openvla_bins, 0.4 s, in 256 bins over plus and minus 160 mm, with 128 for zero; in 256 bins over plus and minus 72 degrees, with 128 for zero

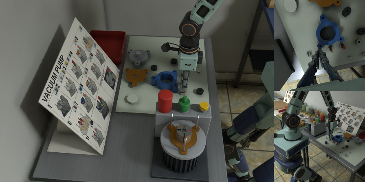R 180 -19 1140, 2 69 73, 10 -72 68, 4. Base. Camera 873, -2 -69 -73

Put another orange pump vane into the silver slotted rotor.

128 127 127 128 128 128 0 128 128 128
